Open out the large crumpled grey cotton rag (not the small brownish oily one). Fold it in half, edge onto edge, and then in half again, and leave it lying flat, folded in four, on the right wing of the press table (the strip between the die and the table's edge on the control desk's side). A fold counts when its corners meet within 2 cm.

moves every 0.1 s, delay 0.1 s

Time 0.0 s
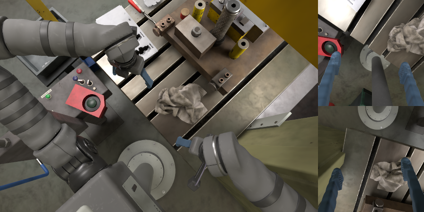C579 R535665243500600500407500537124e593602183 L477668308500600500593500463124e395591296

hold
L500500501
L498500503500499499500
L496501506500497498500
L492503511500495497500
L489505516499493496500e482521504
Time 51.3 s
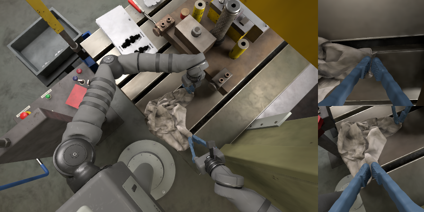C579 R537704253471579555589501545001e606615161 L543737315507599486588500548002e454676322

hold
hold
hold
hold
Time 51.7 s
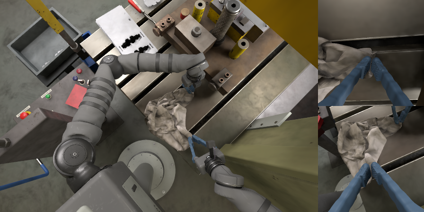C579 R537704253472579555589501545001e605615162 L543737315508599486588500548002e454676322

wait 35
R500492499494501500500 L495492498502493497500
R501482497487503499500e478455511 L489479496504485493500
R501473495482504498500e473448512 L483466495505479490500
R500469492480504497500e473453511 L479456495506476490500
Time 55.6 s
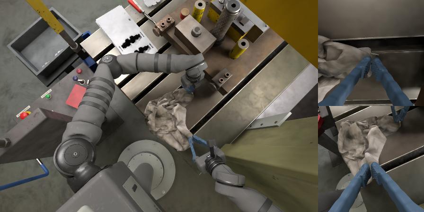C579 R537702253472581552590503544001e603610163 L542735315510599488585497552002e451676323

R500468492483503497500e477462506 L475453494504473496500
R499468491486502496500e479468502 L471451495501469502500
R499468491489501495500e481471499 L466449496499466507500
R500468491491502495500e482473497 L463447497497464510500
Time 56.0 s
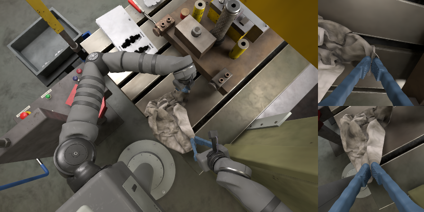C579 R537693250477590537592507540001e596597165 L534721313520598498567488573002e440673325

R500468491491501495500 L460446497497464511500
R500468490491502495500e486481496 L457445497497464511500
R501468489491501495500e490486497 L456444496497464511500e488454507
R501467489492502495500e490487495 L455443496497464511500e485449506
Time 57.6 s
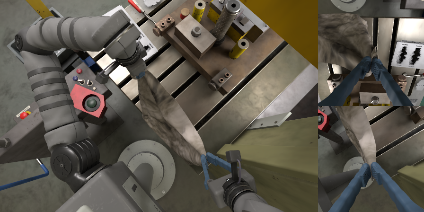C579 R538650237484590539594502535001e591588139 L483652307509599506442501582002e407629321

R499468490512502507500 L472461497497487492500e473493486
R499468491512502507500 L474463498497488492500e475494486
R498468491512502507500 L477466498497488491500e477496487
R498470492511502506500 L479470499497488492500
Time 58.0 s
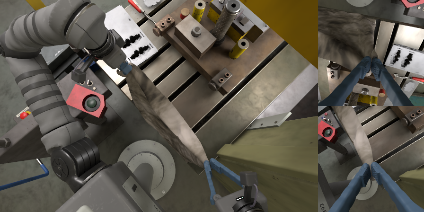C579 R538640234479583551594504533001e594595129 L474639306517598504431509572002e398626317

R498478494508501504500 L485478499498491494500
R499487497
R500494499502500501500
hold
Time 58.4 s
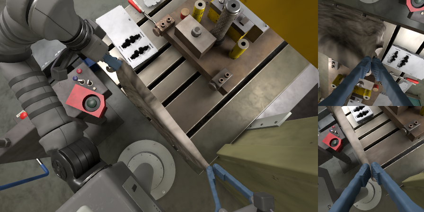C579 R537632232476577560595505532001e594598122 L469632306524597504425516564002e393626314

hold
R500500500
hold
hold
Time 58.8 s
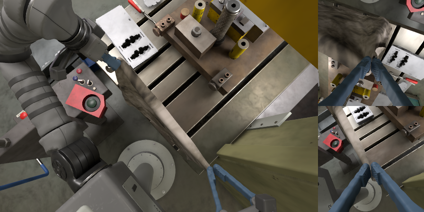C579 R537631232475576560595505532001e594598121 L468631306524597504425516564002e393626314

hold
hold
hold
hold
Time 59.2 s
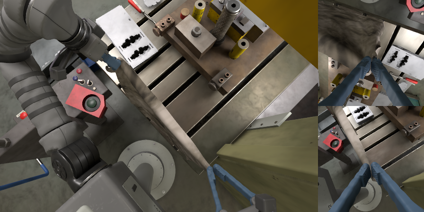C579 R537631232475576560595505532001e594598121 L468631306524597504425516564002e393626314

hold
hold
hold
hold
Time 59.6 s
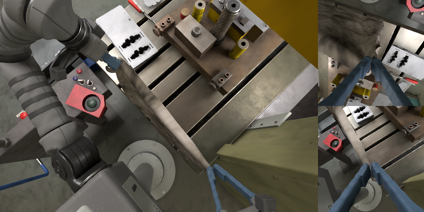C579 R537631232475576560595505532001e594598121 L468631306524597504425516564002e393626314

hold
hold
hold
hold
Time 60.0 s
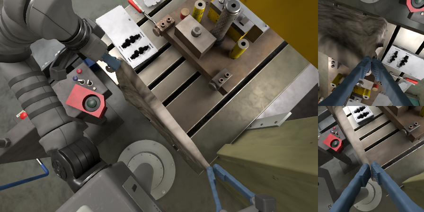C579 R537631232475576560595505532001e594598121 L468631306524597504425516564002e393626314

hold
hold
hold
hold
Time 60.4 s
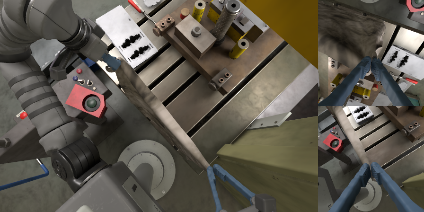C579 R537631232475576560595505532001e594598121 L468631306524597504425516564002e393626314

hold
hold
hold
hold
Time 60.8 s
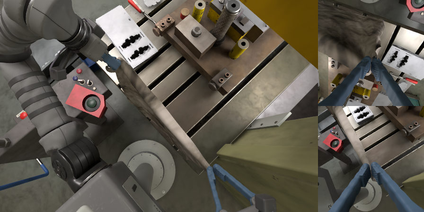C579 R537631232475576560595505532001e594598121 L468631306524597504425516564002e393626314

hold
hold
hold
hold
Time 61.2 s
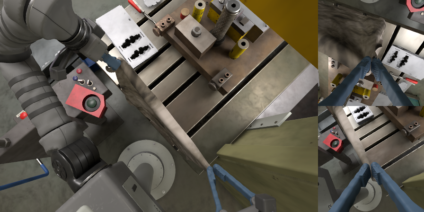C579 R537631232475576560595505532001e594598121 L468631306524597504425516564002e393626314

hold
hold
hold
hold
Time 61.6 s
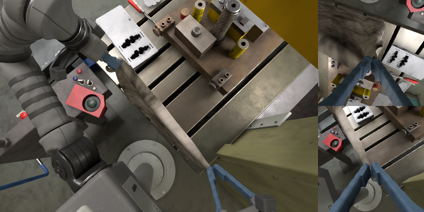C579 R537631232475576560595505532001e594598121 L468631306524597504425516564002e393626314

hold
hold
hold
hold
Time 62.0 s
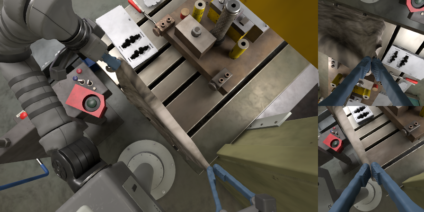C579 R537631232475576560595505532001e594598121 L468631306524597504425516564002e393626314

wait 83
R506510506497502494500 L506510506502500499500
R512521512494504487500 L512521512504500498500
R518530518491505482500 L518531518505499498500
R521534522490506479500e485467538 L522535522506499497500
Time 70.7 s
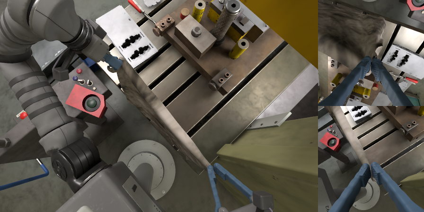C579 R538634233480579558595502531001e593596124 L470633307525597506425516564002e393627314

R525536524489508478500e480463544 L525537524505499499500
R527538526489510477500e475461551 L527538526
R530540529489511476500e471462558 L530540529502500502500
R532541531489512476500e467465565 L532541530501500503500
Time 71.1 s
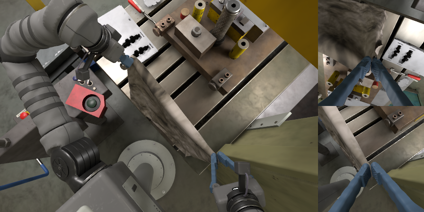C579 R545645240502587549595484525001e589586137 L477645314526596511424513564002e393631316

R533541531489512476500 L533541530501500503500
R532540530489512476500 L533541530501499503500
R530538529491510478500 L531539529501499503500
R528537527494508481500 L530537528501500503500
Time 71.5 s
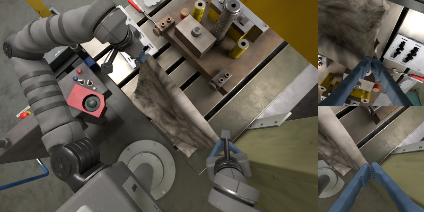C579 R555657249529589536591463517001e579576158 L487657323522597511424510564002e399633319

R527536526496506484500 L528536526501500503500
R526535524497505486500 L527534525501500503500
R525533524497504487500e481508549 L525534524501500504500
R523533523497504487500 L524532523500500504500
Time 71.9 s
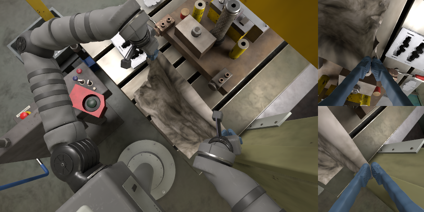C579 R564669258548583527584448513001e571575176 L496668332518598512423507564002e406635322

R522531522497504487500 L523531522500500504500
R520529519497504487500 L521529519500500503500e522502507
R515521514 L515521514
hold
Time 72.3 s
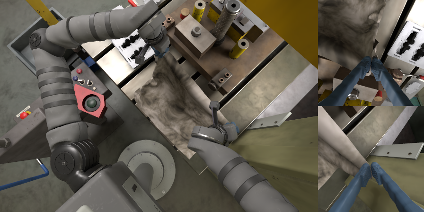C579 R571678264560577521577437511001e565579191 L503678338514598511423504564002e414636325

hold
R501501500500500499500
hold
hold
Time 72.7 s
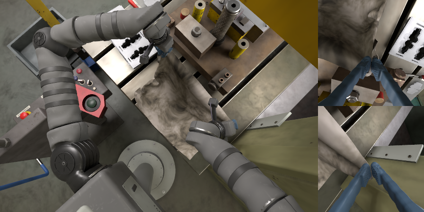C579 R573681266564574520574434511001e563581196 L506681340513598512423503564002e416636325

hold
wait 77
R492486493501499505500 L492485493500513499500
R484471485502497510500 L484471486500527497500
R477458478503495515500 L476458479500539495500
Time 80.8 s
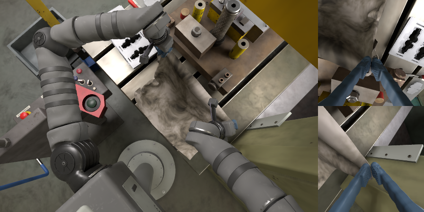C579 R573681266563575520574434511001e563580195 L505681340514598511424503565002e415636325

R474453475504495517500 L472454476500545494500
R473453474503494517500 L470454475500547494500
R471453472504494518500 L469453474500547494500
R470452470506492519500 L467453472502546493500
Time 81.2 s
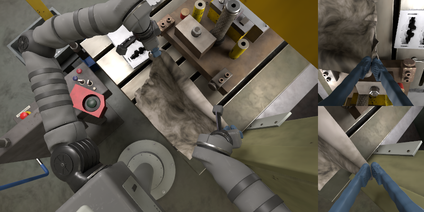C579 R566668259549583526583446513001e570575177 L497668334523597504459506591002e405634322

R469452469509491522500e530507427 L466452472504544491500
R468451468511489523500 L465452471505543490500
R467452467512488524500 L464452470505542490500
R467454468512488524500 L464454470506542490500
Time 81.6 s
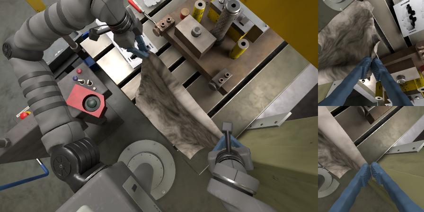C579 R556653250528589537592464517001e579576155 L487653325531595495507503600002e396634317

R468457469512488524500 L465457471506541490500
R470461471511489522500e523534446 L466462473506536490500
R472465472510489520500e518532453 L469466474505531492500
R474470474509490519500 L471470477505526492500
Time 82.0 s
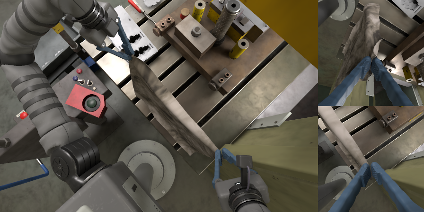C579 R546639240501586551595484525001e588586135 L476639316538592486548494588002e389634314

R476474477508491517500 L474475479505523493500
R483483484506493513500e514526481 L482483485504516495500
hold
L496496496
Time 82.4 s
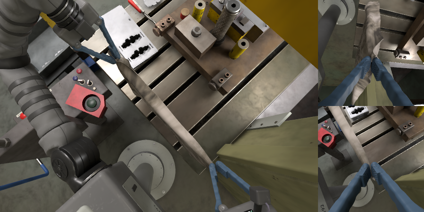C579 R538631233481579558594498534001e592595124 L468631310541589481567484572002e386635311

R499499499 L499499499500502500500
hold
hold
hold
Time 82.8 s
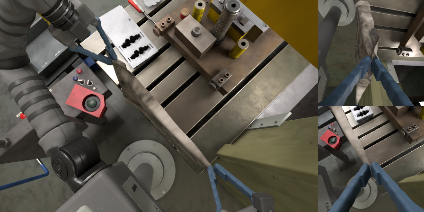C579 R537630232477578559594500535001e594597123 L467630309541589480570483569002e386635311

hold
hold
hold
hold
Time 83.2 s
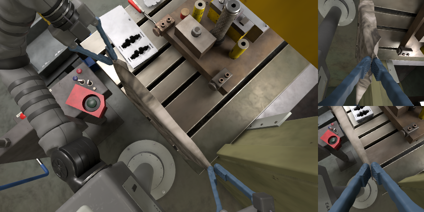C579 R537630232477578558593501536001e594597123 L467630309541589480570483569002e386635311

hold
hold
hold
hold
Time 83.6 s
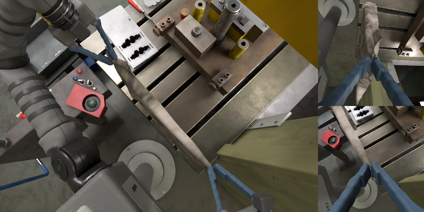C579 R537630232477578558593501535001e594597123 L467630309541589480570483569002e386635311

hold
hold
hold
hold
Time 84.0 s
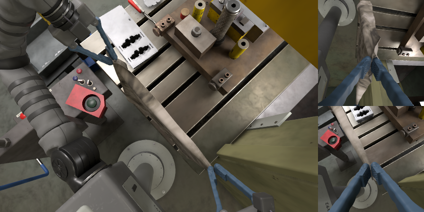C579 R537630232477578558593501535001e594597123 L467630309541589480570483569002e386635311

hold
hold
hold
hold
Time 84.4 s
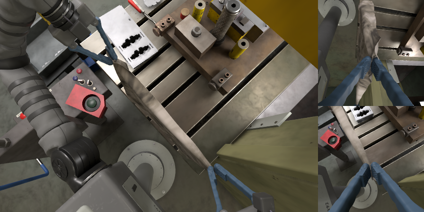C579 R537630232477578558593501535001e594597123 L467630309541589480570483569002e386635311

hold
hold
hold
hold
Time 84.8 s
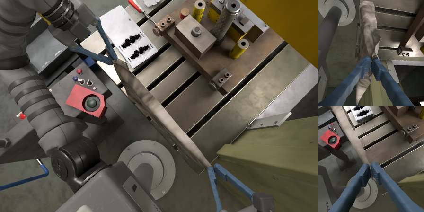C579 R537630232477578558593501535001e594597123 L467630309541589480570483569002e386635311

hold
hold
hold
hold
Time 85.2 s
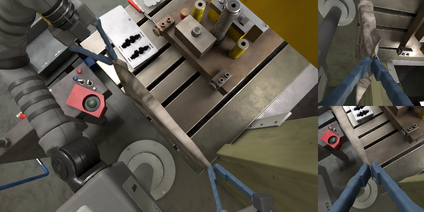C579 R537630232477578558593501535001e594597123 L467630309541589480570483569002e386635311

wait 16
L498500502
L496500504
L495500506
L495500506
L496500505
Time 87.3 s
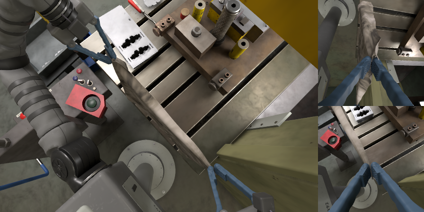C579 R537630232477578558593501536001e594597123 L466630310541589480570483569002e385635311

hold
hold
hold
hold
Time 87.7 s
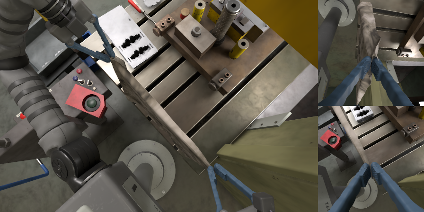C579 R537630232477578558593501535001e594597123 L465630311541589480570483569002e385635311

hold
hold
hold
hold
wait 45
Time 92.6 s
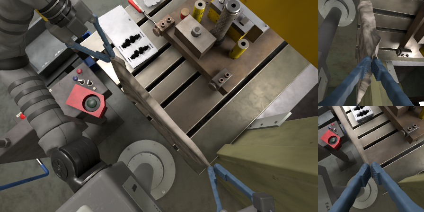C579 R537630232477578558593501535001e594597123 L465630311541589480570483569002e385635311

hold
hold
hold
hold
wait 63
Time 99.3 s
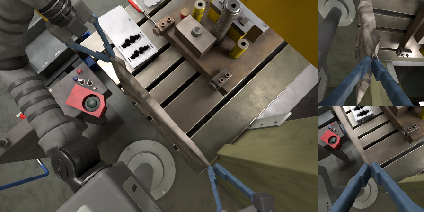C579 R537630232477578558593501535001e594597123 L465630311541589480570483569002e385635311

hold
hold
hold
hold
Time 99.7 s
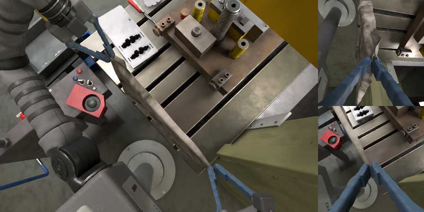C579 R537630232477578558593501535001e594597123 L465630311541589480570483569002e385635311

hold
hold
hold
hold
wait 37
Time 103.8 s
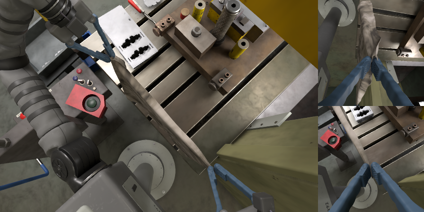C579 R537630232477578558593501535001e594597123 L465630311541589480570483569002e385635311

hold
hold
hold
hold
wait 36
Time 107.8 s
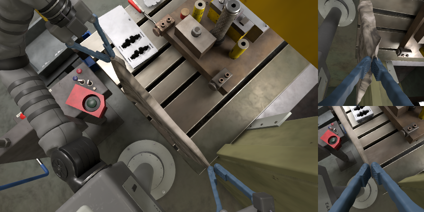C579 R537630232477578558593501535001e594597123 L465630311541589480570483569002e385635311

hold
hold
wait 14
R499501506499500499500 L498501506506497502500
R497502512498500499500 L497502511512494503500
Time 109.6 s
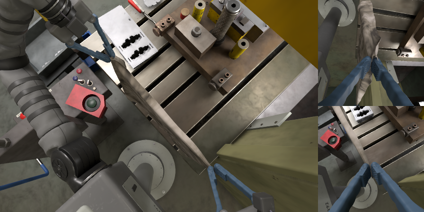C579 R537630232477578558593501535001e594597123 L465630311541589480570483569002e385635311

R495503517497500498500 L496502516518491504500
R494503519 L495502518520490504500
R494503519498501498500 L495502518520489504500
R495503519498501498500 L494503519520489504500
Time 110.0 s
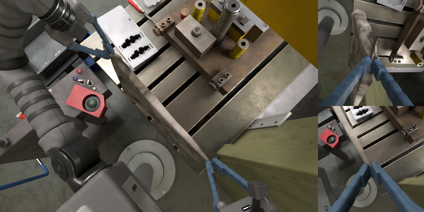C579 R536631236478580556593500536001e593594129 L464631315539592497565475571002e385634311

R494503519498501498500 L494503519520489505500
R495503519498500498500e493486522 L494503518520490505500
R496502514e494489516 L496501513515493503500
Re496493508
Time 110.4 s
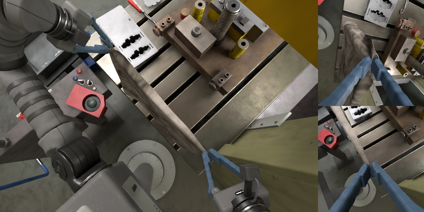C579 R535632242481582555594499535001e592590137 L462632321533592521559463572002e385634310

hold
hold
hold
hold
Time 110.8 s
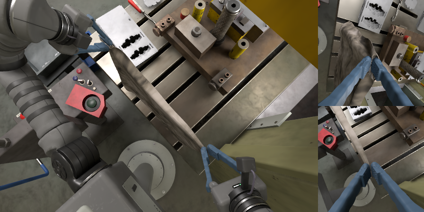C579 R534632244481582554594499535001e591588139 L462632323531590529557458571002e384634310

hold
hold
hold
hold
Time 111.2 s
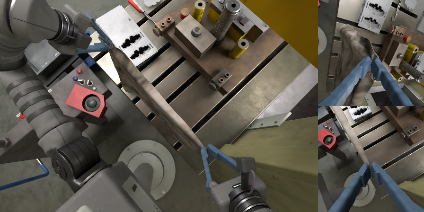C579 R534632244481582554594499535001e591588139 L462632323532590529557458571002e384634310

hold
hold
hold
hold
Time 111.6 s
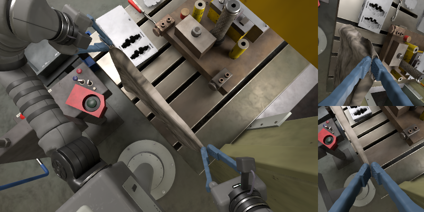C579 R534632244481582554594499535001e591588139 L461632323532590529557458571002e384634310

hold
hold
hold
hold
hold
